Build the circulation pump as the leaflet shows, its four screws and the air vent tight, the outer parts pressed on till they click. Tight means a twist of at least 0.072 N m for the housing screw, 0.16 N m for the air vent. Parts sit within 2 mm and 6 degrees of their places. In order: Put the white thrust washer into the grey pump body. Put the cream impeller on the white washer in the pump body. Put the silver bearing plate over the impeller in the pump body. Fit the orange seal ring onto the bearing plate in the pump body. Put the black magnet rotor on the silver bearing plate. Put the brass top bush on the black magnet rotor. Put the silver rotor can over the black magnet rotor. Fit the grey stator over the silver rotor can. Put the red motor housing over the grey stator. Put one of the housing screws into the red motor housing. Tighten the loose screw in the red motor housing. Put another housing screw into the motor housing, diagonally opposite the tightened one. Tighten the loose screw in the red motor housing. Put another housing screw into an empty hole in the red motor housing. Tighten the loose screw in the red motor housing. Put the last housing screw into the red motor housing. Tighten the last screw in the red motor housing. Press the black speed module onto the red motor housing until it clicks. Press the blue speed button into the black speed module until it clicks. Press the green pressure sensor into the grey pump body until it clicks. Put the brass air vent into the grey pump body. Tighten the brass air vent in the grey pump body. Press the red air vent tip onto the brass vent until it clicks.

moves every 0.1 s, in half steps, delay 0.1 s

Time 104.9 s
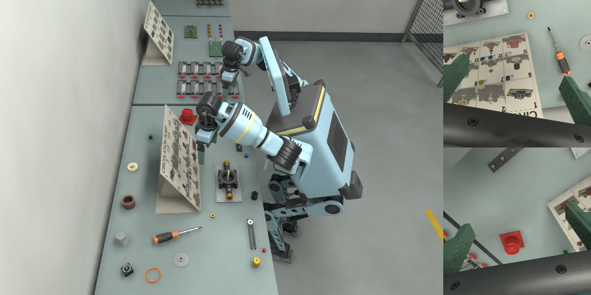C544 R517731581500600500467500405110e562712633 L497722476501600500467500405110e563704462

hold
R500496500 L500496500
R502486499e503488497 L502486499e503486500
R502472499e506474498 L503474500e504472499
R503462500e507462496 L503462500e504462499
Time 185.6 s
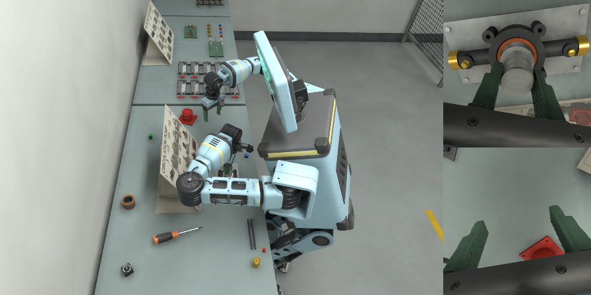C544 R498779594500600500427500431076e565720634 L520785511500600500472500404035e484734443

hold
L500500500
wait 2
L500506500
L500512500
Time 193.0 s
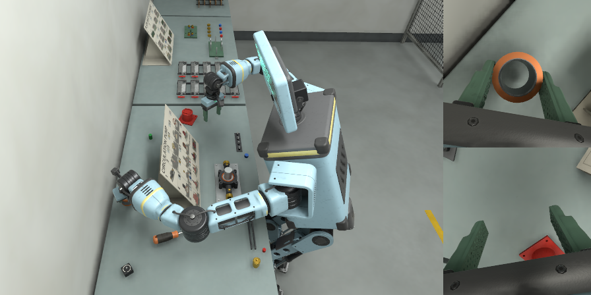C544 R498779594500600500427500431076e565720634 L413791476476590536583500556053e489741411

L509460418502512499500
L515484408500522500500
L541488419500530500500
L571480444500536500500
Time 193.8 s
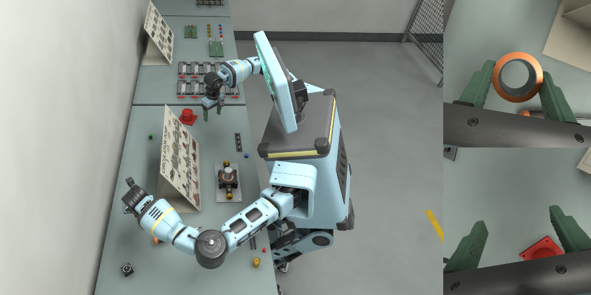C544 R498779594500600500427500431076e565720634 L434779452490590542598500522053e503735386

L607476492499538498500
L607476492500540497500
L607478492502540499500
L607480495502540499500
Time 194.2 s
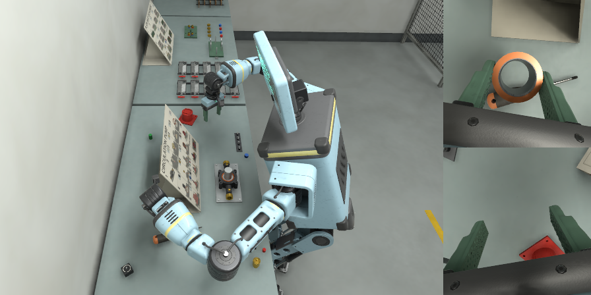C544 R498779594500600500427500431076e565720634 L460773450505590543599500489053e513733375

L604482511500538497500
L596482531500538497500
L581486557500540500500e481496514
L566488580500540500500e453500535
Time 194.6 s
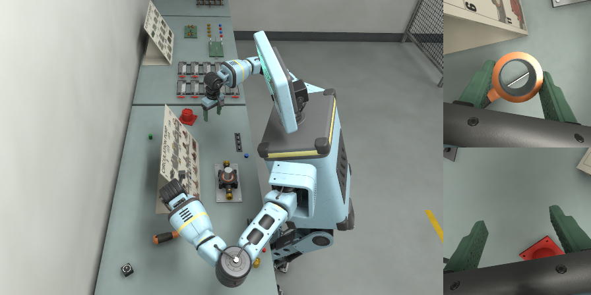C544 R498779594500600500427500431076e565720634 L481769453517590540592500460053e520731370

L560490591500538497500e437504552
L559494589502538499500
L559496587500538500500
L559498587500538500500
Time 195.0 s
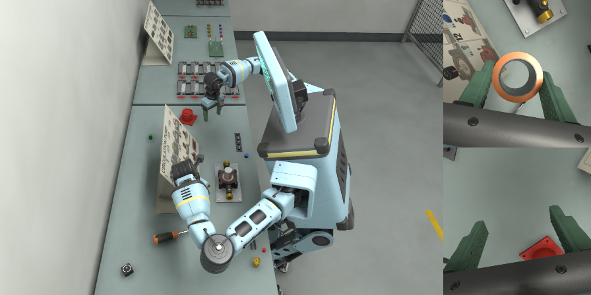C544 R498779594500600500427500431076e565720634 L495768472528590533576500435053e508732380

L557502588502538499500
L556506586502538499500
L557508585500538500500e447506598
L556510584500538500500e454504603
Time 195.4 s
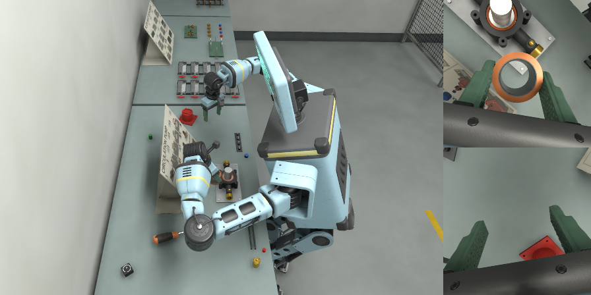C544 R498779594500600500427500431076e565720634 L508769491537590523554499416053e494735400

L552512579502536499500e464508602
L547516570502532499500e474512596
L537518555501526502500e484512577
L525520539501520502500e493512556
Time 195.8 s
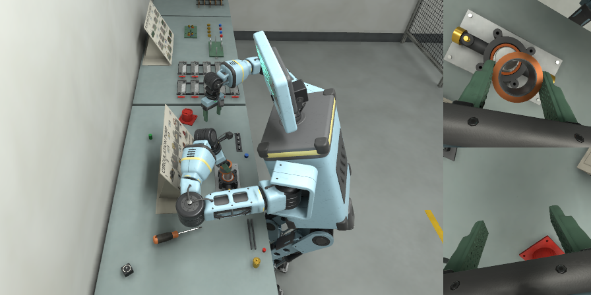C544 R498779595500600500427500431076e565720634 L519773507542590512530499404053e485736422

L514512519502510499500e498508528
Le500502506
L499500498500500500500
L499498498
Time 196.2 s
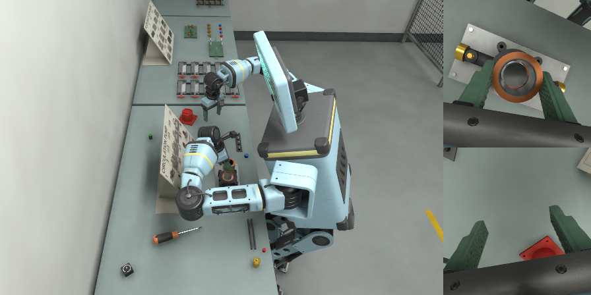C544 R498779594500600500427500431076e565720634 L521775511543590510523500403053e484738430

hold
L500504500
L502510499
L500516497
L499520498
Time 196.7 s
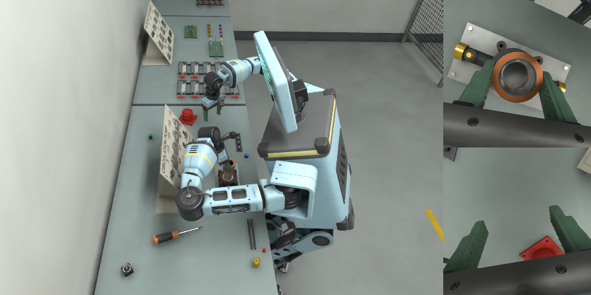C544 R498779594500600500427500431076e565720634 L522776511542590510523500403053e485739430

L500532500
L500542500
L502546499
L500544497
